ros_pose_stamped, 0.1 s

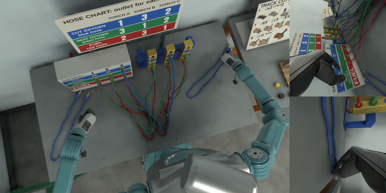R 612 -478 14, 50 -50 -71, 74 67 4, 0, tips 15 36 125, 17 53 126, 6 44 72. L 449 400 256, 57 30 -76, -47 88 0, 10, tips 15 -29 124, 16 -65 125, 6 -44 74. Base. Camera 269 159 1274, 18 -6 -98, -27 -96 0
right_pose: {position: {x: 0.6116, y: -0.4782, z: 0.0137}, orientation: {x: 0.380, y: 0.842, z: -0.136, w: 0.357}}
right_gripper: {position: 0.0000}
right_thumb: {thumb_x: 0.0147, thumb_y: 0.0363, thumb_z: 0.1255}
right_index: {index_x: 0.0172, index_y: 0.0527, index_z: 0.1260}
right_middle: {middle_x: 0.0061, middle_y: 0.0436, middle_z: 0.0724}
left_pose: {position: {x: 0.4490, y: 0.4003, z: 0.2556}, orientation: {x: -0.226, y: 0.912, z: 0.084, w: 0.332}}
left_gripper: {position: 0.0101}
left_thumb: {thumb_x: 0.0153, thumb_y: -0.0291, thumb_z: 0.1241}
left_index: {index_x: 0.0155, index_y: -0.0650, index_z: 0.1251}
left_middle: {middle_x: 0.0062, middle_y: -0.0436, middle_z: 0.0741}
base: {forward: 0.0000, left: 0.0000, turn_left: 0.000}

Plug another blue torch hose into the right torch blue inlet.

right_pose: {position: {x: 0.6115, y: -0.4786, z: 0.0123}, orientation: {x: 0.381, y: 0.842, z: -0.136, w: 0.356}}
right_thumb: {thumb_x: 0.0193, thumb_y: 0.0711, thumb_z: 0.1088}
right_index: {index_x: 0.0238, index_y: 0.0187, index_z: 0.1072}
right_middle: {middle_x: 0.0061, middle_y: 0.0436, middle_z: 0.0695}
left_pose: {position: {x: 0.4492, y: 0.4001, z: 0.2555}, orientation: {x: -0.226, y: 0.912, z: 0.084, w: 0.332}}
left_thumb: {thumb_x: 0.0154, thumb_y: -0.0287, thumb_z: 0.1246}
left_index: {index_x: 0.0154, index_y: -0.0647, index_z: 0.1250}
left_middle: {middle_x: 0.0061, middle_y: -0.0436, middle_z: 0.0741}
